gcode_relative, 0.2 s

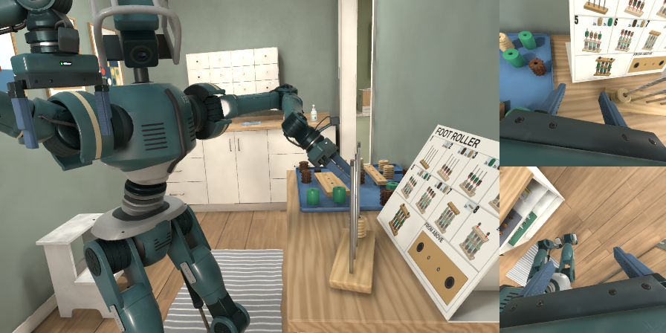R 259 -326 346, 0 0 -100, 0 -100 0, 110. L 496 291 135, 72 11 -68, 16 -99 0, 62. Base. Camera 807 -593 408, -57 78 -25, 81 58 -7

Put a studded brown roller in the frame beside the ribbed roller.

T2 G91 G1 X8.1 Y37.2 Z0.5 A-0.1 B0.0 C-2.2 S62.4
